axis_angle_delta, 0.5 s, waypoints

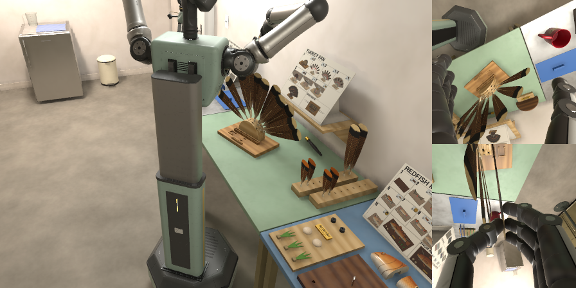R 443 -188 475, 13 39 -91, -85 52 11, 0, tips 0 -8 145, 23 7 146, 0 7 146, -23 7 147. L 480 200 562, 0 0 -100, 99 16 0, 126, tips 0 76 145, 23 -74 147, 0 -74 147, -23 -74 147. Base. Camera -1320 -554 1120, 80 25 -54, 31 -95 1

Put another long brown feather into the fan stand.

right position: 4.4 2.5 -2.8; rotation: -0.92 0.39 0.07 1.5; thumb: 0.0 0.7 -0.3; index: 0.0 -0.5 -0.2; middle: 0.0 -0.5 -0.2; ring: 0.0 -0.4 -0.2
left position: -0.1 0.0 0.0
base: 0.0 0.0 0.0
